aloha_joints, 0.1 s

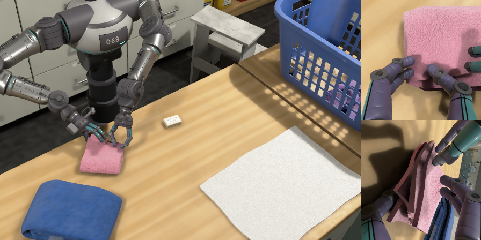R joints 105 80 52 126 -164 -26 74, 379 -228 30, 80 31 -51, 48 18 86, 40, tips 0 -26 96, 8 25 97, -8 26 97. L joints 101 -20 55 53 -73 -25 114, 425 -186 31, 42 -55 -72, -79 -61 0, 13, tips 0 12 96, 8 -12 97, -8 -12 97. Torso joints 299. Camera 1234 -649 1076, -53 46 -71, 61 79 5
[1.763, -0.342, 0.955, 0.933, -1.281, -0.430, 1.982, 0.15, 0.000, 0.012, 0.096, 0.008, -0.012, 0.097, -0.008, -0.012, 0.097, 1.826, 1.390, 0.903, 2.202, -2.866, -0.458, 1.289, 0.48, 0.000, -0.026, 0.096, 0.008, 0.025, 0.097, -0.008, 0.026, 0.097, 0.299]

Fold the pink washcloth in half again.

[1.758, -0.344, 0.960, 0.923, -1.277, -0.435, 1.971, 0.15, 0.000, 0.012, 0.096, 0.008, -0.012, 0.097, -0.008, -0.012, 0.097, 1.893, 1.387, 0.838, 2.130, -2.741, -0.338, 1.141, 0.59, 0.000, -0.036, 0.096, 0.008, 0.025, 0.097, -0.008, 0.026, 0.096, 0.299]
